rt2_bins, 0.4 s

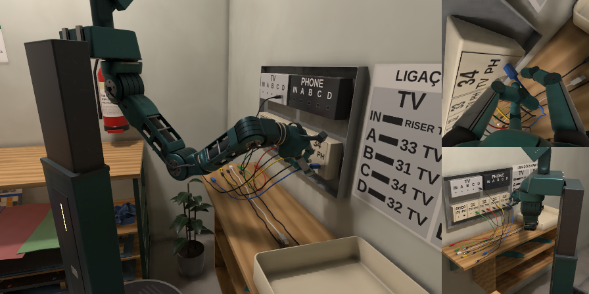R 301 -585 211, 60 -30 -74, -63 38 -67, 30, tips 0 29 106, 17 10 152, -17 10 152. Base. Camera -421 -826 493, 75 60 -30, 63 -78 1

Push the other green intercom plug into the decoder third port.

0 101 154 132 125 147 134 204 128 128 128 128 128 128 128 128 128 128 128 128
